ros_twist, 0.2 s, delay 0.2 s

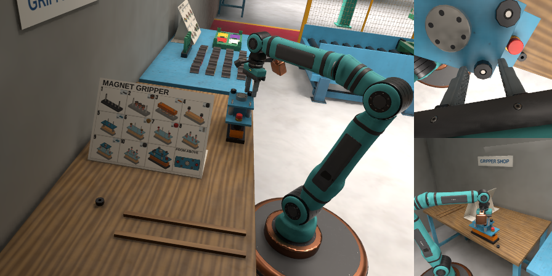R 312 -306 166, 0 0 -100, 42 -91 0, 45. Base. Camera 623 1075 745, -9 -85 -52, -99 4 11

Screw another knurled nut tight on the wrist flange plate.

twist: {linear: {x: -0.011, y: -0.030, z: 0.061}, angular: {x: 0.00, y: 0.01, z: 0.24}}
gripper: {position: 0.045}
cmd_vel: {linear: {x: 0.000, y: 0.000}, angular: {z: 0.00}}
